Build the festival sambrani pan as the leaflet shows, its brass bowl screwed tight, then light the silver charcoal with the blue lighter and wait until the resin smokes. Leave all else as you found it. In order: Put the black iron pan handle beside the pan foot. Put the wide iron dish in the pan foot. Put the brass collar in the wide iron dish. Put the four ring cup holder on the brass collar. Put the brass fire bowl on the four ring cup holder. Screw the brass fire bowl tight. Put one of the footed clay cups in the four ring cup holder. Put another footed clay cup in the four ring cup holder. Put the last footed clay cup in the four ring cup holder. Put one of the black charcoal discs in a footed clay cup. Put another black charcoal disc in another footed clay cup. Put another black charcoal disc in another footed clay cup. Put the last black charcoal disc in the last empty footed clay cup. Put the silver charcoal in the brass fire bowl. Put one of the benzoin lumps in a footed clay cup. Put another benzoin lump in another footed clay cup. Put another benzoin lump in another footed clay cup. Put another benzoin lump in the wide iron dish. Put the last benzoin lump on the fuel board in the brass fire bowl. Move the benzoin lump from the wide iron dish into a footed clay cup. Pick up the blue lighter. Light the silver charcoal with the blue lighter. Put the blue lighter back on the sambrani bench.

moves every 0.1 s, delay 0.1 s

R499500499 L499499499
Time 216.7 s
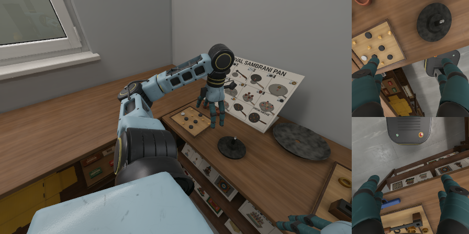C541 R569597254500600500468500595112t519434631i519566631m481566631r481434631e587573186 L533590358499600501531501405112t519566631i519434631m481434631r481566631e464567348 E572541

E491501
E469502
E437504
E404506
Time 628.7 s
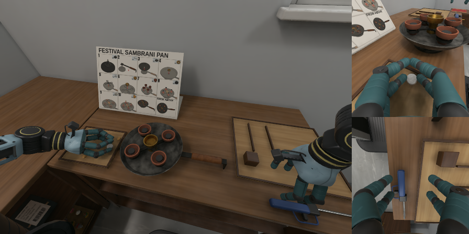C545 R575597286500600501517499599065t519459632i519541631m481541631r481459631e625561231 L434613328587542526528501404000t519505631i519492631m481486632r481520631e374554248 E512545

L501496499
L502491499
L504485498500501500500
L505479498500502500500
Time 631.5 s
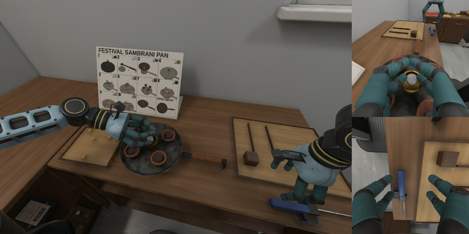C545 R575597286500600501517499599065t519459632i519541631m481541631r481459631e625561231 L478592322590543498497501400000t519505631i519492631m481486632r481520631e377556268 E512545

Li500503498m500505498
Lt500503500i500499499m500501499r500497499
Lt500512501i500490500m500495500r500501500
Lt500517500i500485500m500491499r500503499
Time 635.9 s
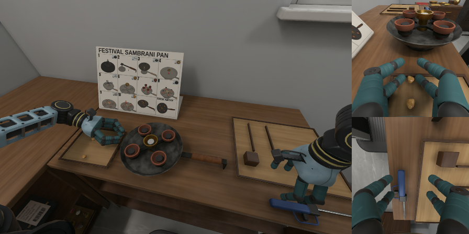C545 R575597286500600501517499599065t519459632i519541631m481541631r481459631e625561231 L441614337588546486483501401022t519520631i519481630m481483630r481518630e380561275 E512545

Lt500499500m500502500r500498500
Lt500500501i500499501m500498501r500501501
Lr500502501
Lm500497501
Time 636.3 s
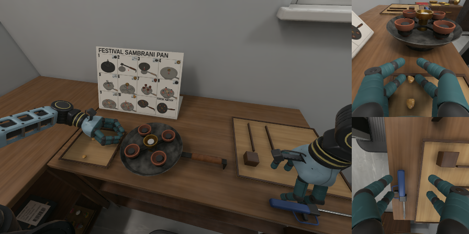C545 R575597286500600501517499599065t519459632i519541631m481541631r481459631e625561231 L441614337588546486483501401021t519519631i519482631m481483631r481517631e380561275 E512545

hold
hold
L501500499m500498500r500502500
hold
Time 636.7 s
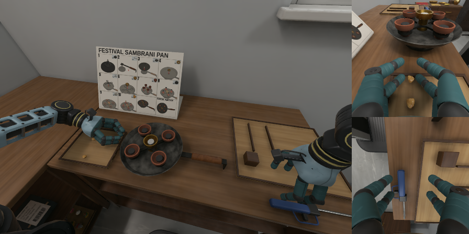C545 R575597286500600501517499599065t519459632i519541631m481541631r481459631e625561231 L441614337588546486483501401022t519519631i519481631m481482631r481518631e380561275 E512545

Lm500498500
hold
L500500499
hold
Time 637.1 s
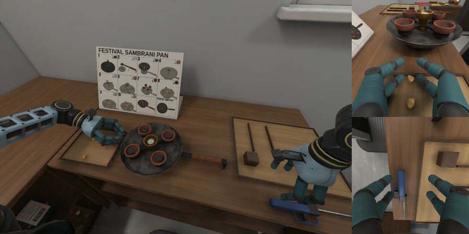C545 R575597286500600501517499599065t519459632i519541631m481541631r481459631e625561231 L441614337588546486483501401022t519519631i519481631m481481631r481519631e380561275 E512545

Lr500501501
L501500499
hold
Lm500501500
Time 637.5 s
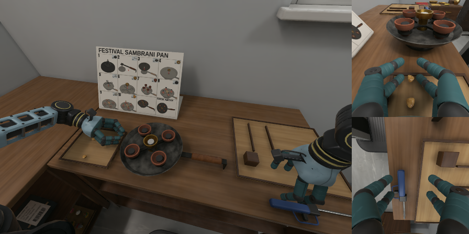C545 R575597286500600501517499599065t519459632i519541631m481541631r481459631e625561231 L441614337588546485483501401022t519519631i519481631m481480631r481520631e380561275 E512545

hold
Lr500501500
Lt500494500i500505500m500505500r500495500
hold
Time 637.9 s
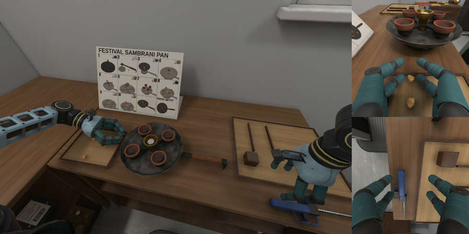C545 R575597286500600501517499599065t519459632i519541631m481541631r481459631e625561231 L441614337588546485483501401022t519519631i519481631m481481631r481520631e380561275 E512545

Lt500494500i500505500m500505500r500494500
Lt500494500i500505500m500505500r500494500
Lt500494500i500505500m500505500r500494500
Lt500494500i500505500m500505500r500494500
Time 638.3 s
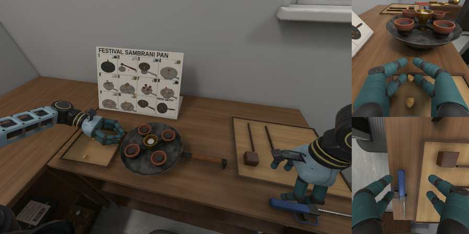C545 R575597286500600501517499599065t519459632i519541631m481541631r481459631e625561231 L441614337588546485483501401007t519511632i519487631m481486631r481515632e380561276 E512545

Lt500494500i500505500m500501500r500496500
Li500505500r500498499
L501499500t500498499i500502499m500503499r500495498
Lt500497498i500504498m500507498r500492497
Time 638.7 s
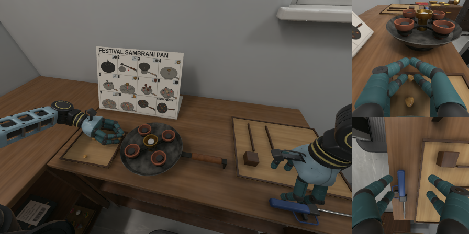C545 R575597286500600501517499599065t519459632i519541631m481541631r481459631e625561231 L441614337588546485483500401000t519505632i519492632m481487632r481514632e380561276 E512545

L501500500
L500500499m500506498
Lt500498499
hold
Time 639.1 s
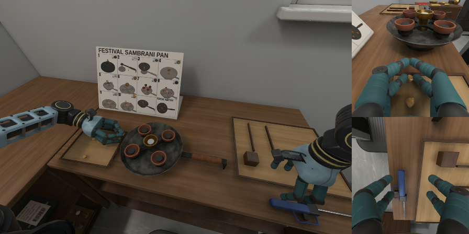C545 R575597286500600501517499599065t519459632i519541631m481541631r481459631e625561231 L441614337588546485483501401000t519505631i519492631m481488632r481513632e380561275 E512545

hold
hold
hold
hold
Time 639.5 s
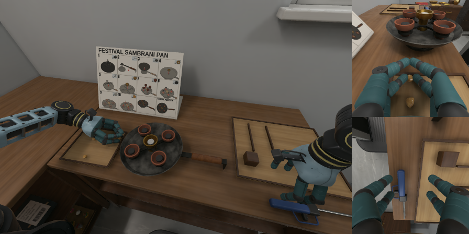C545 R575597286500600501517499599065t519459632i519541631m481541631r481459631e625561231 L441614337588546486483501401000t519505631i519492631m481488632r481512632e380561275 E512545

hold
hold
L500498499
L500497499r500494498
